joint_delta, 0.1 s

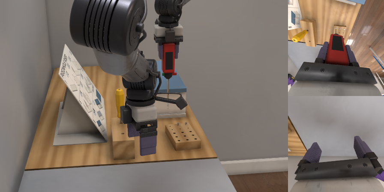R joints 11 61 -115 123 -12 -62 61, -20 -290 997, 0 0 -100, 72 -69 0, 94. L joints -39 51 -87 127 -37 -78 41, -179 202 1077, 0 1 -100, 83 56 0, 42. Torso joints 773. Base. Camera 439 -1121 1477, -45 82 -36, 88 47 -1

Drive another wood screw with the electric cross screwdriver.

R500499500500500499500500 L460557465524430500554490 B500500500
